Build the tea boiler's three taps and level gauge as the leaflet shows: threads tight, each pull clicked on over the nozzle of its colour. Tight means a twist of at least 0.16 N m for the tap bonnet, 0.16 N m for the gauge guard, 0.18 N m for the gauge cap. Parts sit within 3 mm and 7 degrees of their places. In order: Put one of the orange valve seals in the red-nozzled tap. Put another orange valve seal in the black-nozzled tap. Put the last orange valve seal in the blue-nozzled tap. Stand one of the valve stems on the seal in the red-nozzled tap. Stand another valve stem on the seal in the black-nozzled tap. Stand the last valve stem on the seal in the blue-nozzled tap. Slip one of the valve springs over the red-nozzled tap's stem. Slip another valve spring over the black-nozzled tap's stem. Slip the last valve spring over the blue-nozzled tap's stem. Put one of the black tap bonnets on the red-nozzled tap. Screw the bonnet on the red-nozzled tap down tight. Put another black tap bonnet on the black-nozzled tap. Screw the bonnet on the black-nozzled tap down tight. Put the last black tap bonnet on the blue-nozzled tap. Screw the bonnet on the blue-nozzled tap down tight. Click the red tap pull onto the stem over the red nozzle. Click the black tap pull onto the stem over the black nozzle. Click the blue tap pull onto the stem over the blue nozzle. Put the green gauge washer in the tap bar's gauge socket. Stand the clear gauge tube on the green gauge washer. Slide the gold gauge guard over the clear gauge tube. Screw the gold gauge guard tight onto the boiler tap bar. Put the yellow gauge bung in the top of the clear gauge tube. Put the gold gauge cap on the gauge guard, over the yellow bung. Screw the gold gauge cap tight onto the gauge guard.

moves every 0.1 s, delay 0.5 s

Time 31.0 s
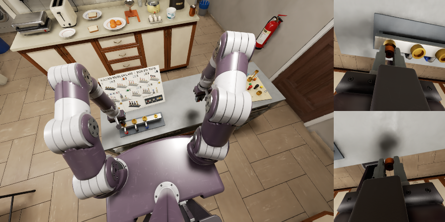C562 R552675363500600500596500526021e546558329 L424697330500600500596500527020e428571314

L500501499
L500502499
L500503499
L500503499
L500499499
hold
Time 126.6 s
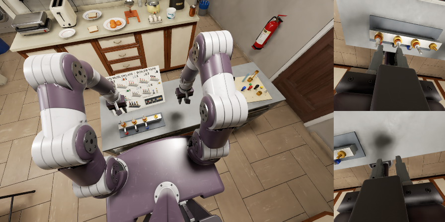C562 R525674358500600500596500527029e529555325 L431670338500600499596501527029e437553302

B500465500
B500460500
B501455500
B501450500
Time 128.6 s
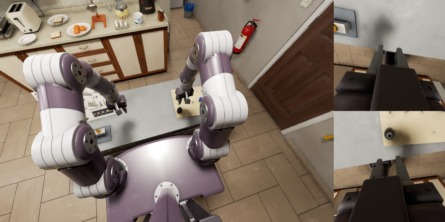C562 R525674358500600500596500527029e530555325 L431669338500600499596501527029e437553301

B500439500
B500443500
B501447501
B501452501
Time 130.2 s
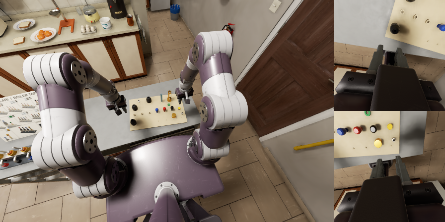C562 R524674358500600500596500527029e529555325 L431669338499600499596501527029e436553301

hold
R501504499 L502504507501500500500
R501510499 L503509515502500500500
R501515500 L505514523503500501500
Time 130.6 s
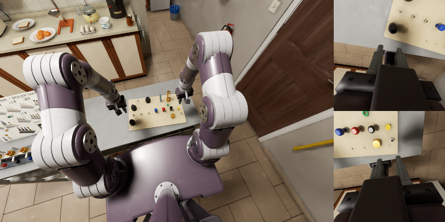C562 R525674358500600500596500527029e529555325 L431669338500600499596501527029e437553301

R501518500 L507517529504500501500
R502520499 L507518531504500501500
R502519499 L507518531504500501500
R502518498 L507518530504500501500
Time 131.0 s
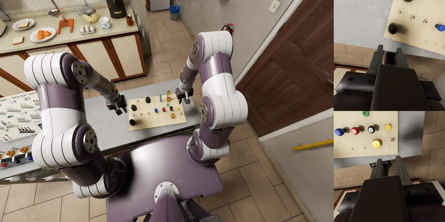C562 R525674359500600500596500527029e529556326 L431670339500600500596500527029e437554303

R502518499 L508518530505500501500
R502518499 L508518531505500501500
R501519499 L507518531505501501500
R501519500 L507518531505501500500
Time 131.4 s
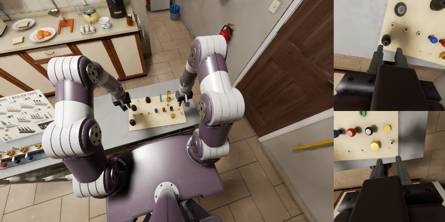C562 R526683359500600499596500527029e529561330 L434678351498600504596501527029e439562310

R502519499 L507518531505500500500
R502519499 L506520529504500501500
R502519499 L504522527504500501500
R501519499 L501526522
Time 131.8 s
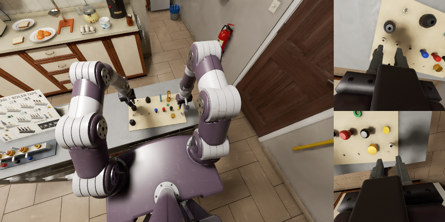C562 R526691359500600499596500527029e529568335 L437686365497600509596501527029e442573318

R501518499 L499529517
R501514498 L498525512
R500509499 L497517507
L498507502
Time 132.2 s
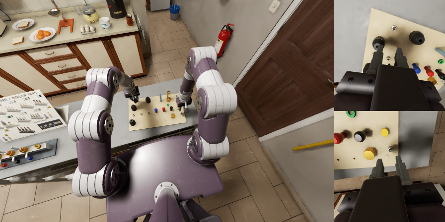C562 R527700359500600500596500527029e529576338 L440695379496599514596500527029e444586324

R500500498 L499501499
hold
R500499499
hold
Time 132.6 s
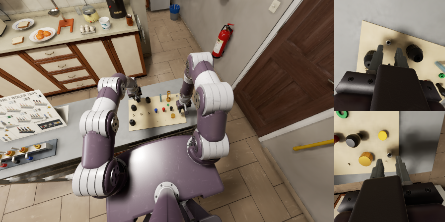C562 R528708358500600500596500527029e529583341 L441707387495599516596500527029e444601327

hold
R499499499
R498499499 L500499499
hold
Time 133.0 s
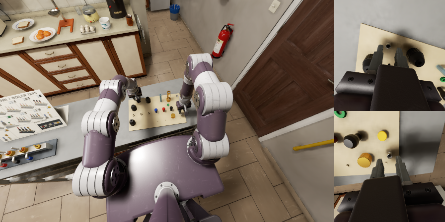C562 R528709358500600500596500527029e529584342 L440709388495599517596500527029e444604328

hold
hold
R500503499 L499503499
R500507498 L499507498
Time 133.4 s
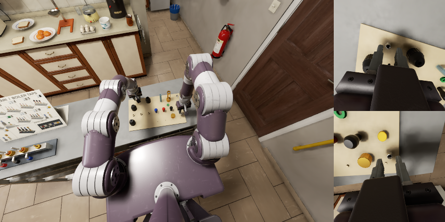C562 R528709359500600500596500527029e529584341 L440709388495598517596500527029e444604328

R500510498 L499511499
R500512499 L499513500
R501513499 L499514499
R501513499 L499514498
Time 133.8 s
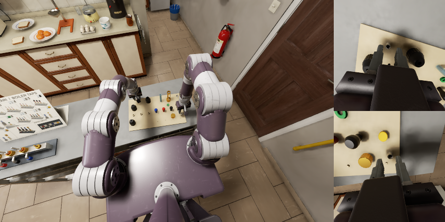C562 R527710359500600500596500527029e529584342 L440709388495598517596500527029e444604328

R500510499 L499511498
R500507498 L499507499
hold
hold
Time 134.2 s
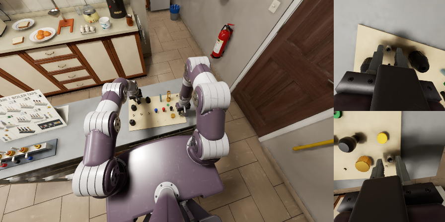C562 R528715358500600500596500527029e529589343 L440714388495599516596500527029e444609328

L500499499
R500499499500500500497 L500499499500500500497
hold
R499499499501501500497 L500499499500500500497
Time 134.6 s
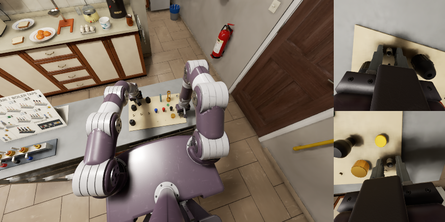C562 R528719358500600500596500527029e529593344 L440719388495599516596500527029e444614328

hold
R500499499500500500497 L500499499501500500497
hold
R500499499500500500497 L500499499500500500497
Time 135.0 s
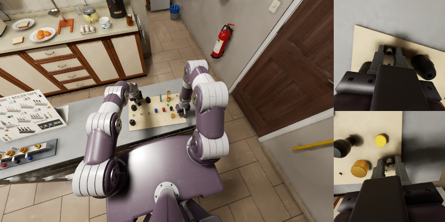C562 R528719358500600500596500527026e529593344 L440719388495599517596500527026e444614328

hold
R500499499500500500497 L500499498500500500497
hold
R499499499500500500497 L499499499500500500497
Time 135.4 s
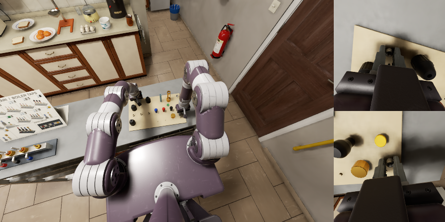C562 R528719358500600500597500526020e529593344 L440719388495598517596500527020e444614328

hold
hold
R500499499
hold
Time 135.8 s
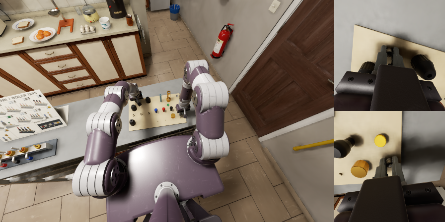C562 R528719358500600500597500526015e529593344 L440719388495598517596500527015e444614328

hold
R500493499 L500488498
R500487499 L500476498
R500481499 L500465498
R500476498 L499458497500501500500
R500474499 L499456494
R499475499 L499459489
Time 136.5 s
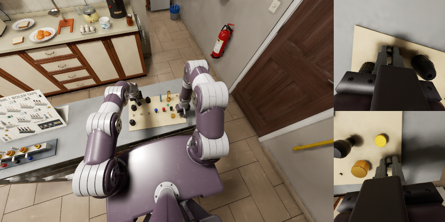C562 R528719358500600500597500526015e529593344 L439719388495598517596500527015e444614328

R499475499 L499466478
R499475499500499500500 L498473468
R498476498 L497476461
R497476497 L497477458
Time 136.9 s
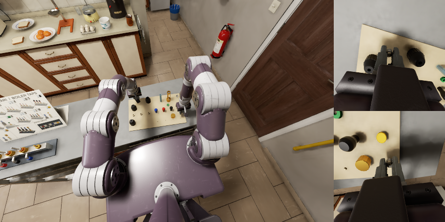C562 R528712358500600500597500526015e529586342 L439706387495598518597500526015e443600327

R494477496 L498479458
R492477495 L498479458
R491478493 L497479459
R489479492 L496480459
